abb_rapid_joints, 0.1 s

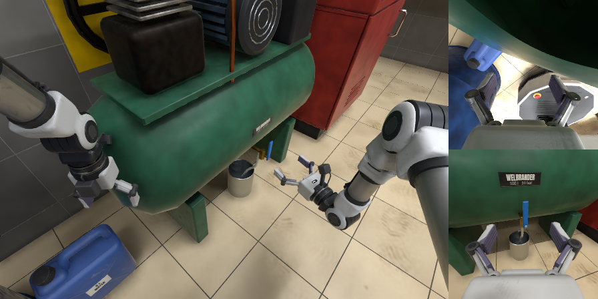R joints 104 17 105 -46 90 -6, 641 -234 358, 87 49 1, 49 -87 3, 96. L joints 152 0 125 0 -28 0, 446 248 454, 0 0 -100, 0 -100 0, 96. Torso joints 105. Camera 136 -4 922, 72 -3 -70, -4 -100 0
T_ROB_R: MoveAbsJ [103.6,16.8,105.4,-45.9,89.5,-6.2], vmax, fine, tool0;
T_ROB_R: g_MoveTo 96.0;
T_ROB_L: MoveAbsJ [152.4,0.0,124.6,-0.1,-27.7,0.1], vmax, fine, tool0;
T_ROB_L: g_MoveTo 96.0;
Set_torso [105.0];

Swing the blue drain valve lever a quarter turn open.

Stop;
